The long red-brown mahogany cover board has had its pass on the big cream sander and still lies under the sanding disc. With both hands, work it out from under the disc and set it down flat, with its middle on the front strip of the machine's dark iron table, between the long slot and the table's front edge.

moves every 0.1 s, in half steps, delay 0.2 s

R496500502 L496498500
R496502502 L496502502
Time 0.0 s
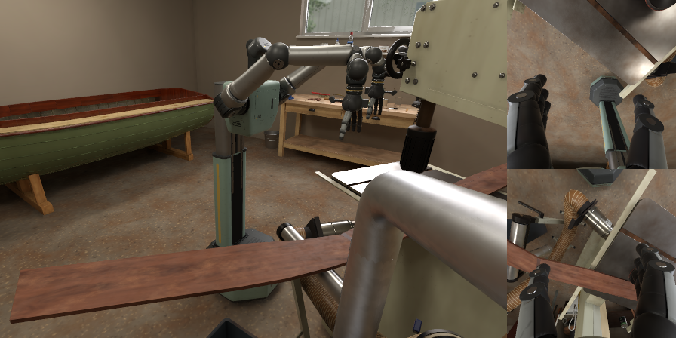C523 R597572522499600500558500581126t500425645i523574647m500574647r477574647e525503545 L659572616500600500442500418126t500576645i523426647m500426647r477426647e605501668

R496510500e508516503 L496508502e502514490
R496520500e506526504 L496518502e500526491
R494530501e506536504 L496528500e499534489
R496536502e506542504 L497536499e500542491
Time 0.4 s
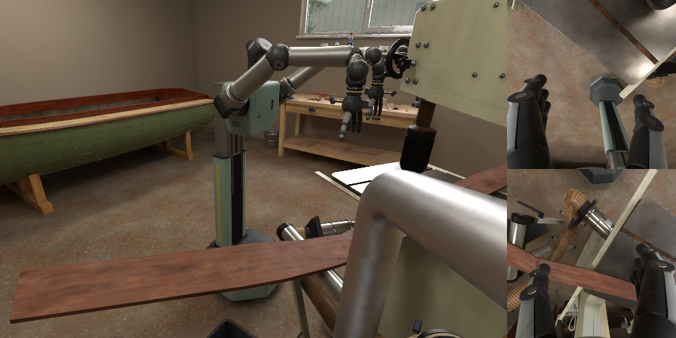C523 R597574522499600500558500581126t500425645i523574647m500574647r477574647e525504545 L659574616500600500443500418126t500576645i523426647m500426647r477426647e605502669

R496544502e506546499 L498544501e504546494
R496550502e504548494 L496550502e505548497
R496546500e505548497 L496544502e504546496
R496538500e507544501 L496538500e501544493
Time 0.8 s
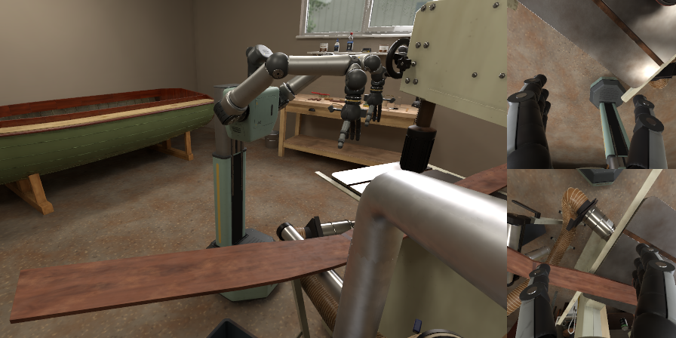C523 R597583522499600500558501581126t500425645i523574647m500574647r477574647e525512544 L659583616500600500443500418126t500576645i523426647m500426647r477426647e605510669

R496534502e507542505 L496534500e499542489
R496538502e506544504 L496536502e500542491
R496536502e506544504 L496536502e500542491
R496538500e508544503 L496538502e500544491
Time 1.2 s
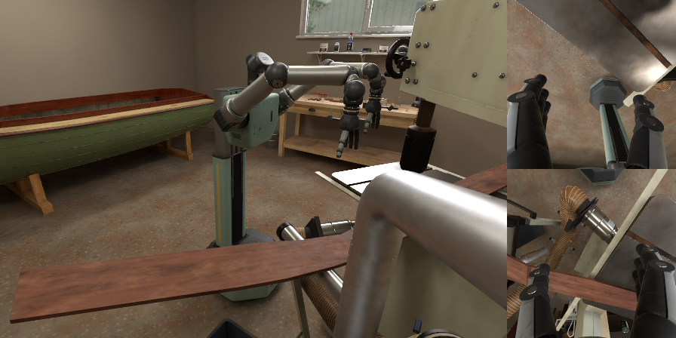C523 R597592522499600500558500581126t500425645i523574647m500574647r477574647e525521544 L659592616500600500443500418126t500576645i523426647m500426647r477426647e605519669

R496538500e506544504 L496538500e500544491
R496540502e508546503 L496540500e500544491
R496538502e508544503 L496536500e500544491
R496536500e507544505 L498534501e499542489
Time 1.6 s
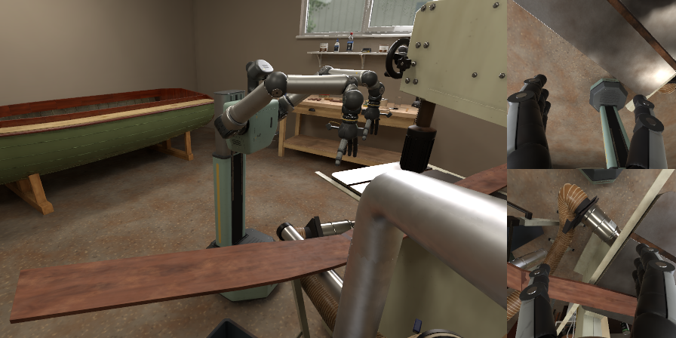C523 R597601522499600500558501581126t500425645i523574647m500574647r477574647e525530544 L659601616500600500443500418126t500576645i523426647m500426647r477426647e605528669

R496538500e506544504 L498538501e500544491
R496540502e508546503 L496540502e503544492
R496536502e508544503 L496536500e500542491
R496536502e507542505 L496534500e500542491
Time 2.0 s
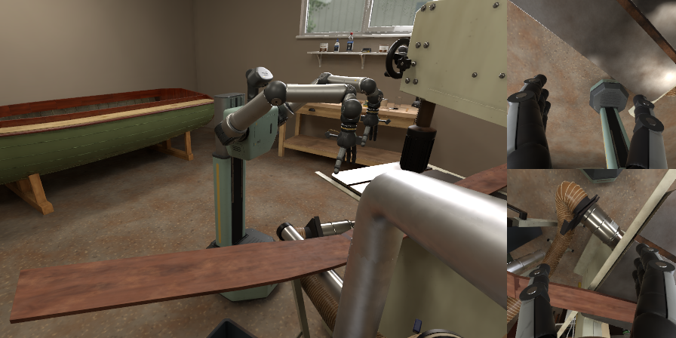C523 R597610522499600500558501581126t500425645i523574647m500574647r477574647e525538544 L659609616500600500442500418126t500576645i523426647m500426647r477426647e605537669

R496538502e506544504 L496536502e501544493
R496540500e508546503 L498540501e503546492
R497538499e506544504 L498538501e500542491
R498540501e506544504 L496538500e500542491
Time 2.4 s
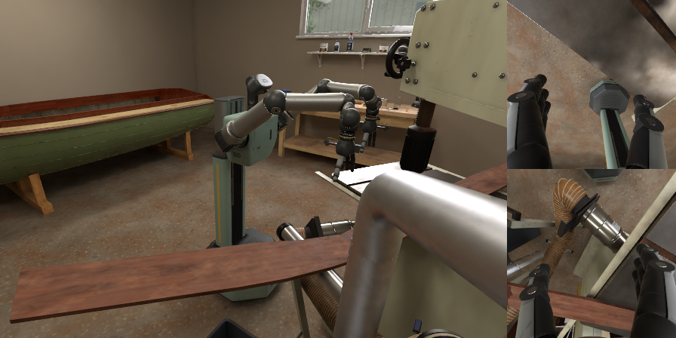C523 R597619523499600500558500581126t500425645i523574647m500574647r477574647e525547544 L659618616500600500442500418126t500576645i523426647m500426647r477426647e605545669

R496538502e505544502 L496538500e501544493
R496532502e507542505 L498532501e499542489
R496526500e510540511 L498524501e496538487
R496516500e510528511 L496514502e496526487
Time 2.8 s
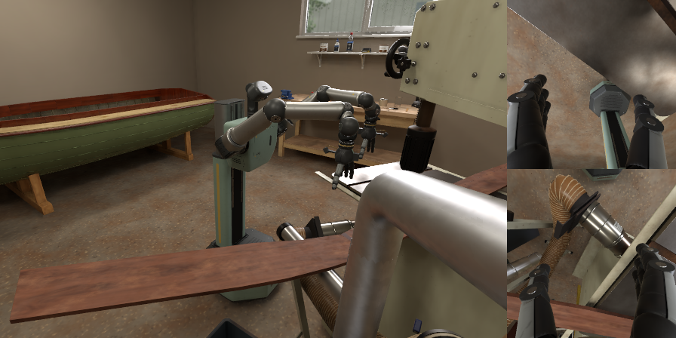C523 R597627522499600500558500581126t500425645i523574647m500574647r477574647e525556544 L659627616500600500442500418126t500576645i523426647m500426647r477426647e605554669

L496504502
hold
hold
hold
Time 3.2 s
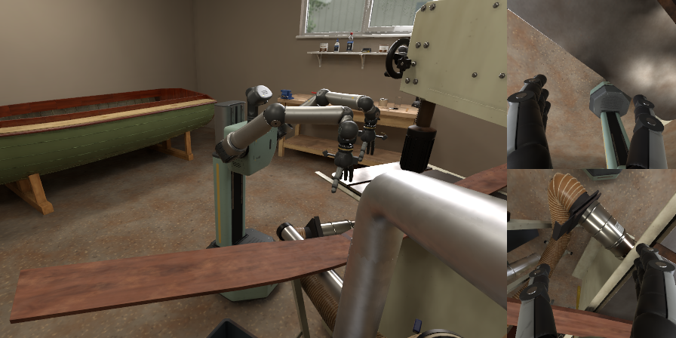C523 R597630522499600500558500581126t500425645i523574647m500574647r477574647e525561545 L659629616500600500443500418126t500576645i523426647m500426647r477426647e604559668

hold
R479496486497502495500t500502500i500498500m500498500r500498500 L492498488497498499500t500498500i500502500m500502500r500502500
R459490467495504489500t500505500i500495500m500495500r500495500e434476457 L487496478494496501500t500494500i500506500m500506500r500506500e493494490
R436484447493508486500t500508500i500492500m500492500r500492500e401466449 L480492463490496503500t500491500i500509500m500509500r500509500e488490490
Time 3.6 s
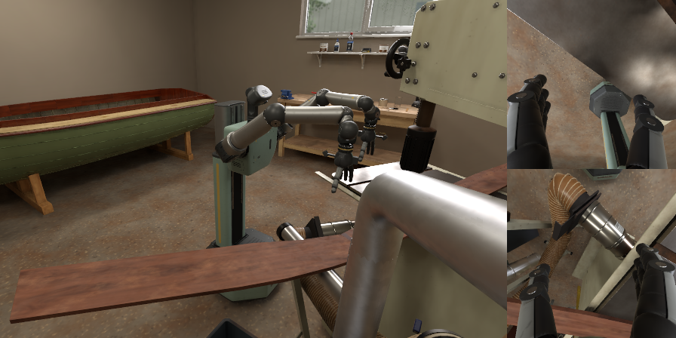C523 R597630522499600500558501581126t500425645i523574647m500574647r477574647e525561545 L659629616500600500443500418126t500576645i523426647m500426647r477426647e604559668

R420482437493510481500t500510500i500490500m500490500r500490500e380476437 L477490453487494504500t500490500i500510500m500510500r500510500e494496492
R417482432493510477500t500510500i500489500m500489500r500489500e371494432 L477494449486492503500t500490500i500510500m500510500r500510500
R418486429490512476500t500508500i500489500m500489500r500489500e372510436 L478494446486492503500t500492500i500511500m500511500r500511500
R420486428490514476500t500507499i500489499m500489499r500489499e377526440 L481494447484492503500t500493500i500511500m500511500r500511500
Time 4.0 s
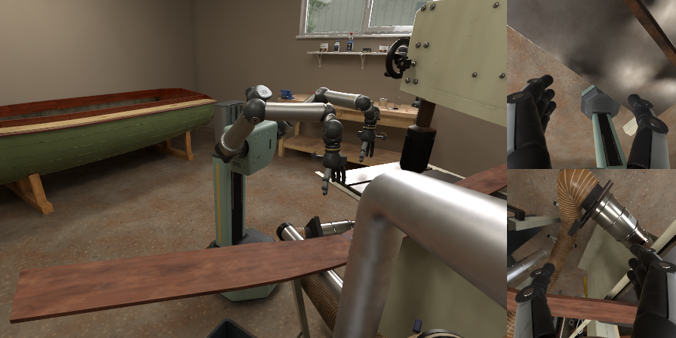C523 R583627510512599494563497577112t500434646i523564647m500564647r477564647e504555533 L655628607498600492446492416112t500566645i523437647m500437647r477437647e603557668

R421486430493514477500t500506499i500489499m500489499r500489499e382534451 L480494450484492503500t500494500i500511500m500511500r500511500
R419488431492514475500t500506500i500489500m500489500r500489500e382542460 L480494450484494503500t500494500i500511500m500511500r500511500
R420490433492516475500t500507499i500489500m500489500r500489500 L481492452484494503500t500493500i500511500m500511500r500511500
R420492433494518474500t500509499i500489500m500489500r500489500e396572466 L480494450484492503500t500492499i500511500m500511500r500511500
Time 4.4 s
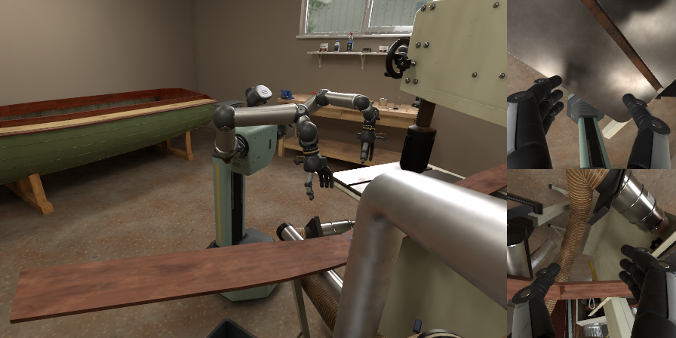C523 R566624493529595486570489571090t500442645i523550646m500550646r477550646e475559520 L651627594497598481452481414091t500558646i523449647m500449647r477449647e605559669

R423494433494518474500t500510500i500488500m500488500r500488500e403584470 L481494449484492503500t500491499i500512500m500512500r500512500
R422496436494520474500t500510500i500495500m500495500r500495500e408594476 L481496449484492503500t500490500i500505500m500505500r500505500
R421496439494520474500t500510500i500495500m500495500r500495500e416602483 L481494452484492503500t500490500i500505500m500505500r500505500
R421498443494520474500t500510500e427606492 L481494452484492503500t500490500i500503500m500503500r500503500
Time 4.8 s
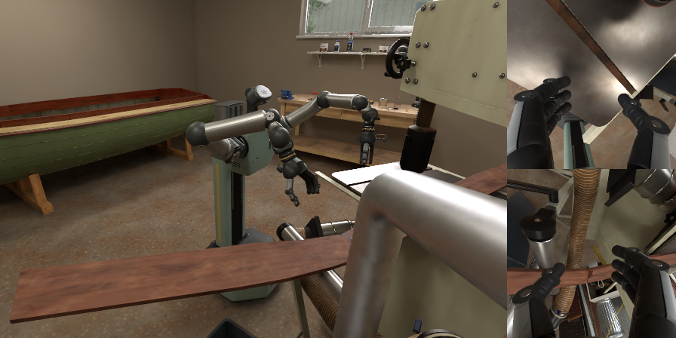C523 R549623478545586477575477562069t500451645i523537646m500537646r477537646e450575512 L647626582496595469457470415070t500550645i523462647m500462647r477462647e607562669

R420500446495522476500t500510500e433608500 L482494451484492503500t500490500
R417504449497522475500t500504500i500496500m500496500r500496500e442604509 L483494453484492503500t500498500i500503500m500503500r500503500
R416506452497524475500t500501500i500499500m500499500r500499500 L483494453484492503500t500492499i500506499m500506499r500506499
R413506456495524476500t500502500 L481496452484492503500t500498500i500500499m500500499r500500499
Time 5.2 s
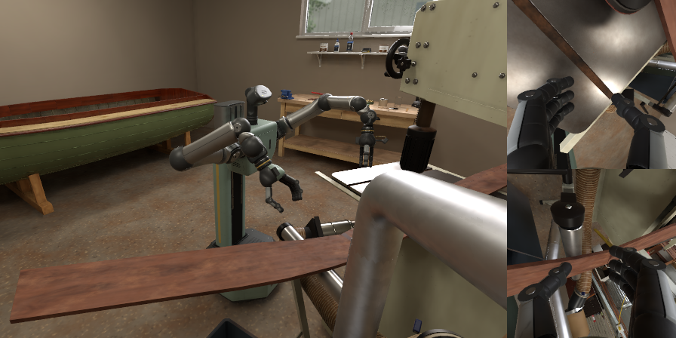C523 R532623465557575466578464551056t500461645i523535646m500535646r477535646e432599510 L643625570496591458463460416056t500539645i523466647m500466647r477466647e610566668

R413506460496524478500t500506500i500498500m500498500r500498500e448578535 L481496453483492502500t500497500i500500499m500500499r500500499
R411508464496524478500t500512498i500495499m500495499r500495499e442564549 L483496453483492502500t500499500i500497500m500497500r500497500
R404510465496524478500t500502500i500501500m500501500r500501500e441556556 L482496451482492504500
R404506467496524478500i500502500m500502500r500502500e442546562 L481496452482492504500
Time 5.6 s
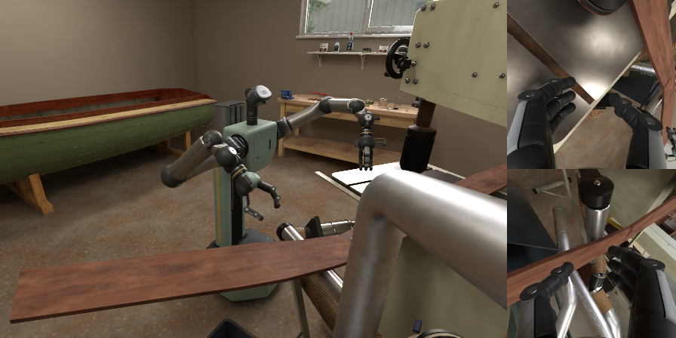C523 R513625454562563453578450538051t500464645i523533646m500533646r477533646e420620516 L640624559497585447469449420051t500536645i523468646m500468646r477468646e612570667

R403510470497524479500e447540564 L481498453483492502500
R402508473495524480500e459544561 L481498453483492502500
R401510475495524480500e470552557 L481500452483492502500
R401510475496524482500t500499500e477552554 L481500452483492502500
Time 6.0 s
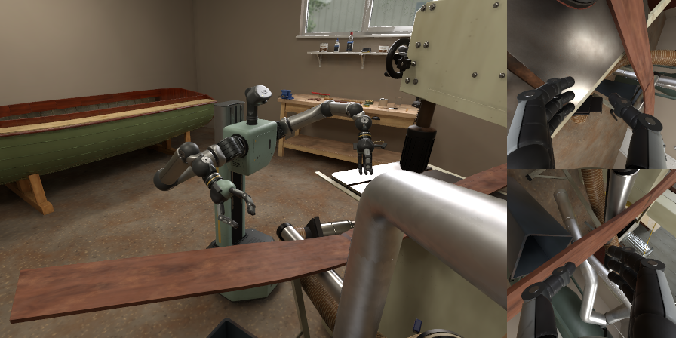C523 R492627446562551440575439525049t500466645i523533646m500533646r477533646e407631530 L636623547499578437475439425052t500536645i523466646m500466646r477466646e615574666

R399512476496522482500e483548551 L480502454483492502500
R398512479496522482500e486544549 L480504454483492502500
R397510482496524482500e492544546 L479502452481492503500
R397512482496524482500e496542542 L479504452481492503500
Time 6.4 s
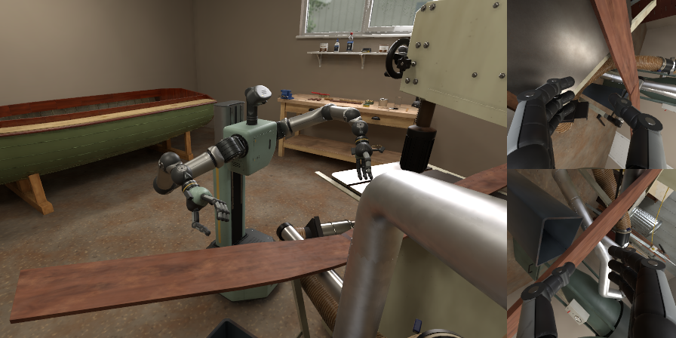C523 R469630440557541428569429514050t500465645i523533646m500533646r477533646e401642542 L632624536502569428481430431052t500536645i523466646m500466646r477466646e616579662

R397512482494524483500e497536539 L478508455483490502500
R395510482495524485500e506540530 L478508455483490502500
R395512482497524484500e512540521 L476508456483490502500
R399512485496524482500e510532520 L476512456483490502500
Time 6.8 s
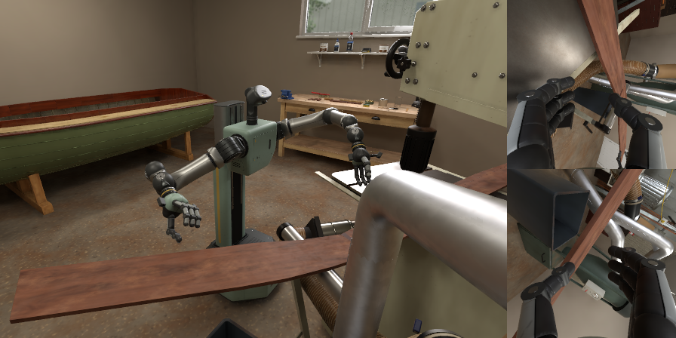C523 R447632435547531418561421505051t500465645i523533646m500533646r477533646e400651552 L628625524506560420486421440052t500536645i523466646m500466646r477466646e617584658

R397512486494524483500e506526521 L476514456483490502500
R399510485494524483500e506522517 L477514458483490502500
R399510485496526482500e507520510 L477516458483488502500
R402512486496526482500e510518506 L477518458485488501500
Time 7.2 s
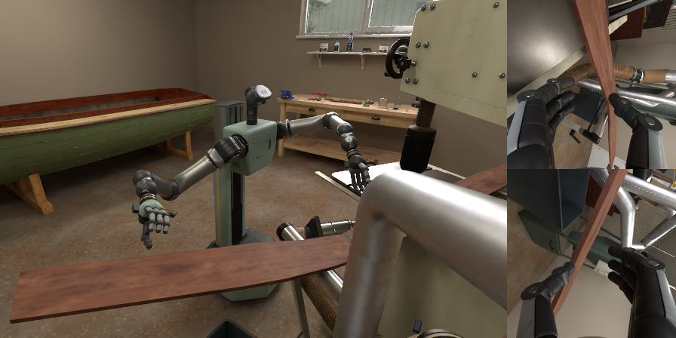C523 R424635430536523409550414498051t500465645i523533646m500533646r477533646e401658557 L623628514512550414492414449052t500536645i523466646m500466646r477466646e617590652

R404512487496526482500e511516504 L481520461485488501500
R404512487496528482500e512516501 L481522462483486502500
R407512488495530480500e513518496 L482524464484486503500
R416512488497530479500e510512497 L486524467486486503500
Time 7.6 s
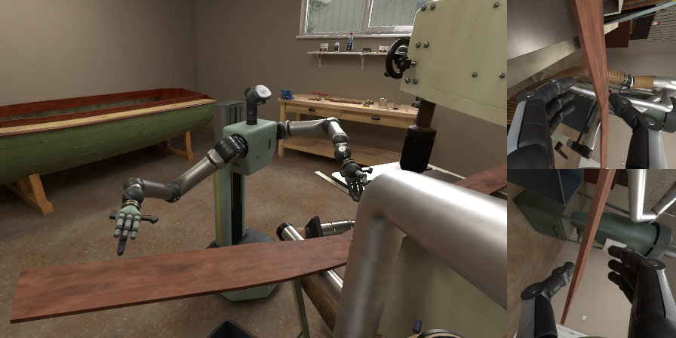C523 R401638426520517403537407492051t500465645i523533646m500533646r477533646e403662559 L618632504520540410497409459052t500536645i523466646m500466646r477466646e616596645

R421512490497530479500e508510498 L489526468486484503500
R433510491496530478500 L492524470486484503500
R445512493497532477500 L496524473486484503500
R463510494498530479500 L502522477488484504500
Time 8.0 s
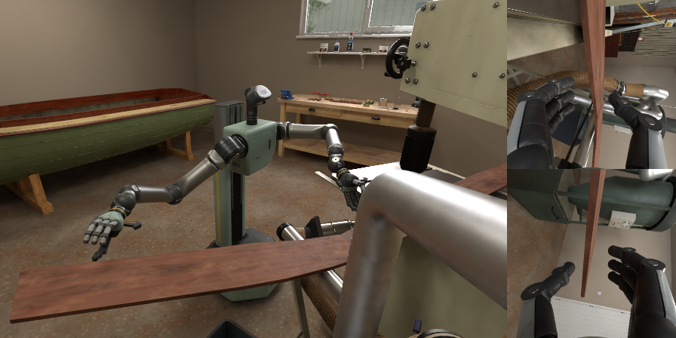C523 R383641423500512401519403488051t500465645i523533646m500533646r477533646e405665558 L616638496529530409503405469052t500536645i523466646m500466646r477466646e613604637

R476508496497526479500 L504520480488486504500
R488506499497520486500 L503514487490490503500
R496504502499514489500e504506500 L502510495495492503500
R499500503
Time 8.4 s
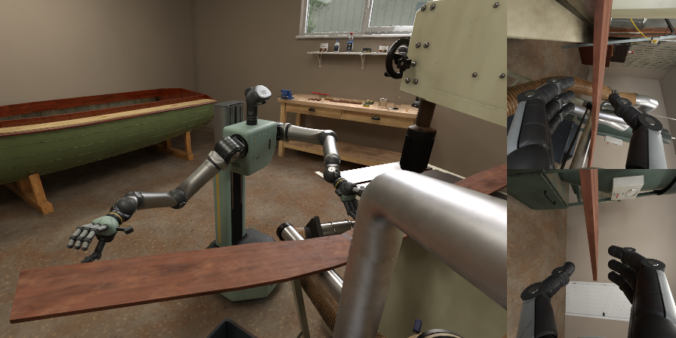C523 R375644421482512402501401488051t500465645i523533646m500533646r477533646e410669556 L617643490538523411508403478052t500536645i523466646m500466646r477466646e609610630

R499498503499502498500 L501498502
hold
hold
R499496503
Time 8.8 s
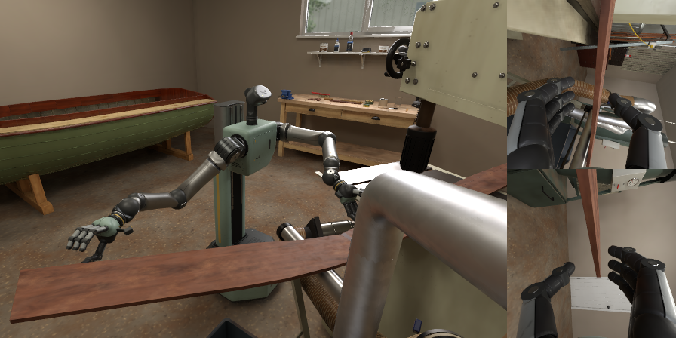C523 R375645421478513403497401488051t500465645i523533646m500533646r477533646e410670556 L617644490541522411510403480052t500536645i523466646m500466646r477466646e608612629

hold
L498496505
R497494504
L500496504
hold
R500496504 L499496503
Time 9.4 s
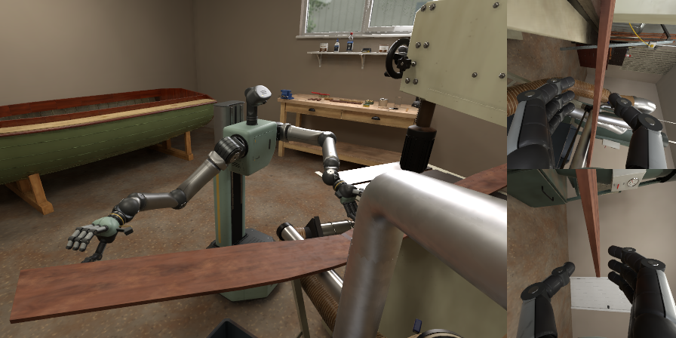C523 R374644421478513403497401488051t500465645i523533646m500533646r477533646e410670556 L617644490541522411509403480052t500536645i523466646m500466646r477466646e608612629

hold
R501498497 L504496498
R504498476 L516498479
R508496454t500502500i500498500m500498500r500498500 L529498459t500498500i500502500m500502500r500502500
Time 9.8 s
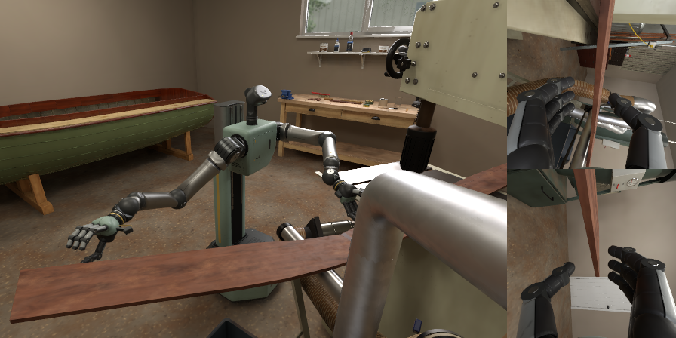C523 R374644421478513403497401488051t500465645i523533646m500533646r477533646e410670556 L617643490541522411509403480052t500536645i523466646m500466646r477466646e608612629

R513496440t500506500i500495500m500495500r500495500e490462462 L535498445t500494500i500505500m500505500r500505500
R513498440t500509500i500492500m500492500r500492500e489456461 L537498444499500498500t500491500i500509500m500509500r500509500
R509496446t500511500i500489500m500489500r500489500 L535496449t500489500i500511500m500511500r500511500
R508496454t500512500i500488500m500488500r500488500 L532496457t500488500i500511500m500511500r500511500
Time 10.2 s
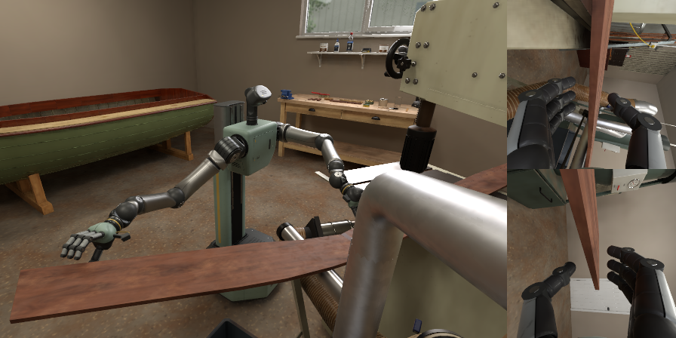C523 R376644410478513403497401488046t500467645i523531646m500531646r477531646e409665550 L624644480541523411510403479047t500533645i523469646m500469646r477469646e602614622

R507496465t500512500i500489500m500489500r500489500 L523496469t500488500i500511500m500511500r500511500
R505496478t500512500i500489500m500489500r500489500 L515496481t500488500i500511500m500511500r500511500
R503496492t500504499i500499500m500499500r500499500 Lt500496499i500501500m500501500r500501500
Rt500511496i500495498m500495498r500495498 Lt500489496i500505498m500505498r500505498
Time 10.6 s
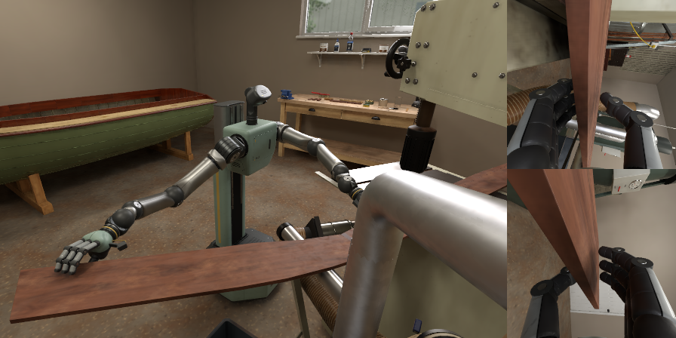C523 R378644400478513403497401488020t500480645i523518646m500518646r477518646e410658542 L630644470541522411509403480022t500521645i523481646m500481646r477481646e589617611

Rt500502500i500498500m500498500r500498500 Lt500498500i500502500m500502500r500502500
Rt500502500i500499500m500499500r500499500 L500496504t500497501i500504501m500504501r500504501
Rt500509496i500497499m500497499r500497499 Lt500503501
R499492503t500517492i500493497m500493497r500492497 L498496505t500496498i500501499m500501499r500501499
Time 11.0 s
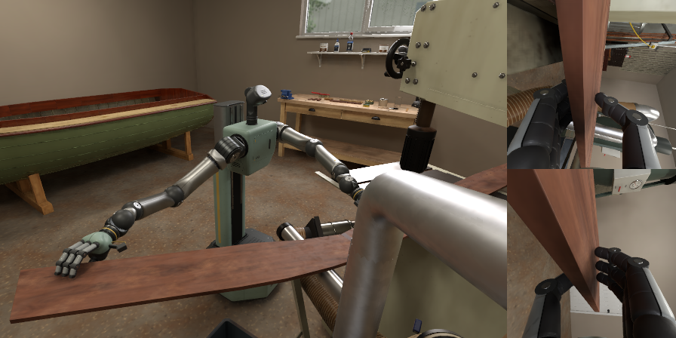C523 R378644399478513403497401488011t500485644i523514646m500514646r477514646e410658541 L631644470541522411509403480011t500514644i523486646m500486646r477486646e586618609

Rt500519491i500492497m500492497r500492497 L498494505t500489494i500505497m500505497r500504497
R499490507r500492497 L497492508t500482491i500508496m500508496r500507496
R493490517t500518491 L491492518t500482491i500509496m500509496r500509496
R486488531t500519490i500492497m500492497r500492497 L485494532t500483492i500510496m500510496r500510496
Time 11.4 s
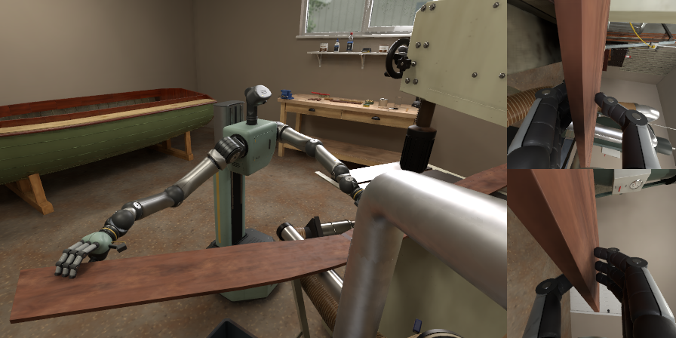C523 R378644399478513403497401487007t500487644i523512645m500512645r477512645e410658541 L631643470541522412509403480008t500513643i523487646m500487646r477487646e586618609

R477490549 L475494553i500511496m500511496
R469490564 L467494570
R462490577498502501500t500519491 L462496581r500511496
R458490581 L459496585500502500500
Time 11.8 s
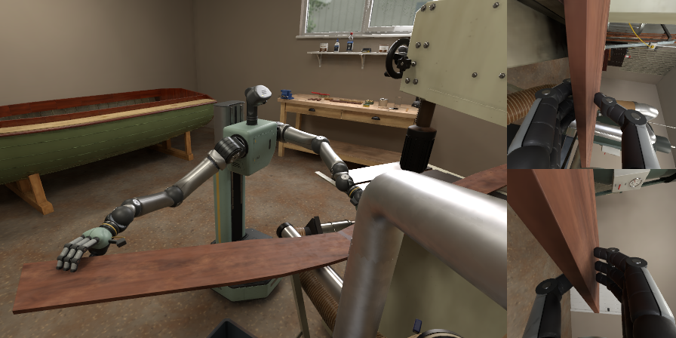C523 R375644407478513403497401487007t500487644i523511645m500511645r477511645e409660546 L627643476541522411509402480007t500511643i523487646m500487646r477487646e595615616

R458492581e491520549 L458496587
R458492581 L458496587501502502500
R457492584 L458496587
R458490583e513528527 L459496585
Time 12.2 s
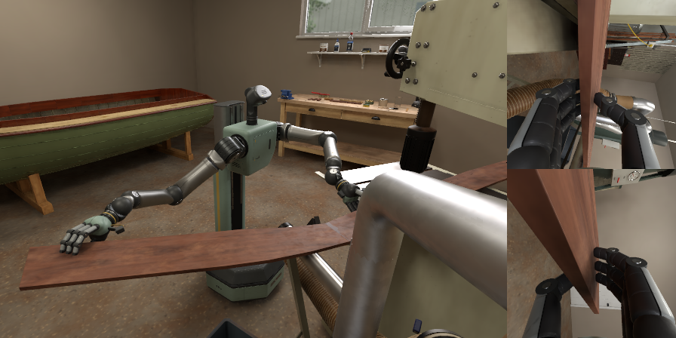C523 R366644424477513404497401488007t500486644i523511645m500511645r477511645e406665558 L618643492540522411509402480007t500511643i523487646m500487646r477487646e609612630

R461492575500502500500e551550481 L462496577
R465494569e558548460 L467498572
R466496570e545530464 L467498572
R460494578e527516478 L462498581500502500500
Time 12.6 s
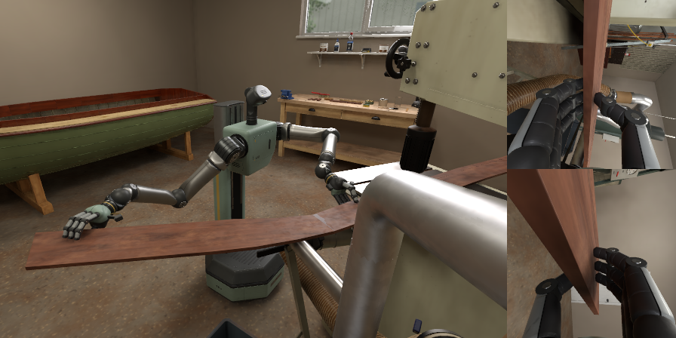C523 R357644441476513404497401488007t500486644i523511645m500511645r477511645e410673564 L610643507540522411509402480007t500511643i523487646m500487646r477487646e616611641

R458494581e513506489 L459496585
R458494581e502502499 L458498583
R462496572500502500500e496498504 L463498574
R467498563e494496505 L469500564t500486494i500512495r500505498
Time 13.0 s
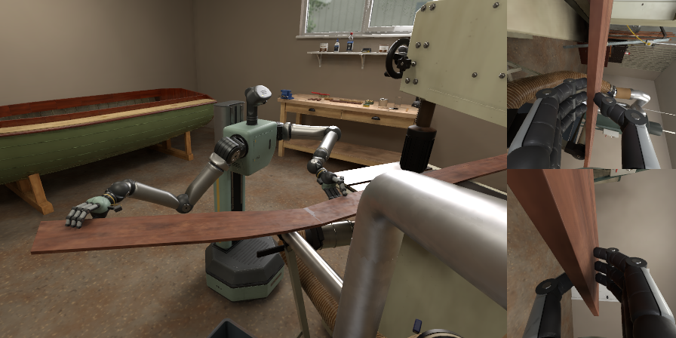C523 R349644458476513404497401488007t500486644i523511645m500511645r477511645e417678560 L603643522539522410509402480007t500511643i523487646m500487646r477488646e620610651

R473500549e494494505 L477502545t500490495i500504498m500508497r500503499
R478500533e493494504 L483504529i500502500r500502500
R484502521e492496502 L488502517t500508506i500494505m500500502r500494505
L495500509500502500500t500505506i500496505m500502502r500496505
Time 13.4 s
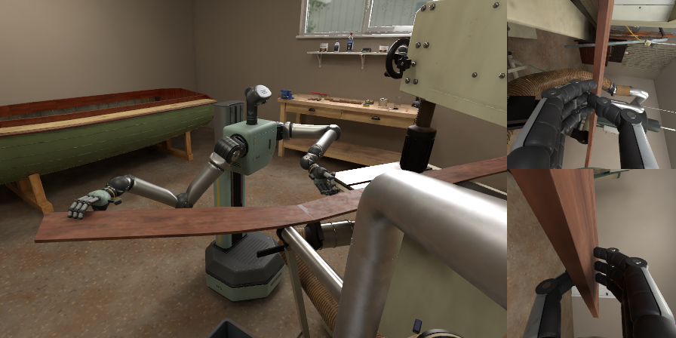C523 R343644470475512404497401488007t500486644i523511645m500511645r477511645e416678561 L596643534539522410509402480000t500502640i523498642m500490645r477498642e623610658

R495500503 L500498504i500498504m500503501r500498504
L500498504500500500500t500500502i500502501m500506500r500502501
Lt500497499i500502499m500504499r500503499
Lt500488494i500507497m500508497r500507497
